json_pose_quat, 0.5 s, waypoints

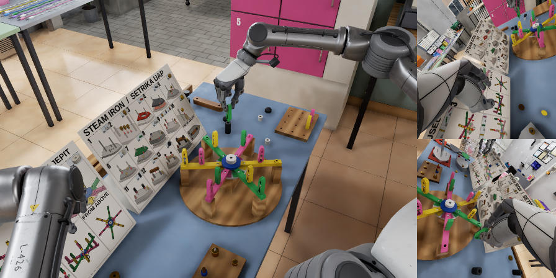R 730 20 196, 0 3 -100, -2 100 3, 0, tips 17 39 134, 18 61 135, 7 49 68, -11 46 60. L 484 533 243, 0 0 -100, -92 40 0, 32, tips 15 -27 134, 25 -75 135, 7 -75 135, -11 -44 71. Base. Camera -8 464 804, 68 -34 -66, -46 -89 -2
{"right": {"position": [0.730, 0.020, 0.196], "rotation": [0.002, 0.008, -1.000, -0.016], "gripper": 0.000, "thumb": [0.017, 0.039, 0.134], "index": [0.018, 0.061, 0.135], "middle": [0.007, 0.049, 0.068], "ring": [-0.011, 0.046, 0.060]}, "left": {"position": [0.484, 0.533, 0.243], "rotation": [0.001, -0.548, 0.837, 0.000], "gripper": 0.032, "thumb": [0.015, -0.027, 0.134], "index": [0.025, -0.075, 0.135], "middle": [0.007, -0.075, 0.135], "ring": [-0.011, -0.044, 0.071]}, "base": [0.000, 0.000, 0.000]}

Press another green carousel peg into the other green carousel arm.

{"right": {"position": [0.732, 0.096, 0.180], "rotation": [-0.001, 0.024, -1.000, -0.015], "thumb": [0.019, 0.065, 0.123], "index": [0.022, 0.036, 0.123], "middle": [0.007, 0.048, 0.068], "ring": [-0.011, 0.045, 0.061]}, "left": {"position": [0.484, 0.533, 0.244], "rotation": [0.001, -0.548, 0.837, -0.001], "thumb": [0.014, -0.026, 0.134], "index": [0.025, -0.074, 0.135], "middle": [0.007, -0.076, 0.135]}}
